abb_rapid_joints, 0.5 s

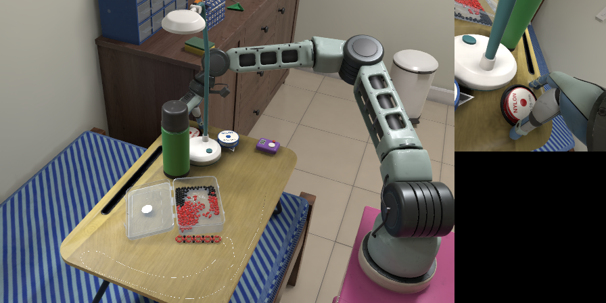R joints -117 -70 -94 94 -46 55 -35, 915 -172 271, -6 5 -100, 54 84 1, 81, tips 13 -8 104, 20 87 105, 6 92 104, -8 34 55, -18 33 49. Camera 393 856 1109, 28 -73 -62, -92 -39 5
MoveAbsJ [-117.1,-69.8,-93.9,93.6,-45.7,54.8,-35.3], vmax, fine, tool0;
g_MoveTo 80.6;
Set_thumb [12.5,-8.2,103.9];
Set_index [20.1,86.8,104.9];
Set_middle [5.9,92.3,104.0];
Set_ring [-8.2,34.0,55.1];
Set_little [-18.2,33.3,49.4];

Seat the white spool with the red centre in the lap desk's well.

MoveAbsJ [-117.0,-68.8,-93.0,92.9,-44.8,56.1,-35.1], vmax, fine, tool0;
Set_thumb [12.5,-10.1,102.9];
Set_index [19.9,88.8,104.0];
Set_middle [4.9,85.8,106.0];
Set_ring [-8.2,34.0,54.6];
Set_little [-18.1,33.4,49.3];
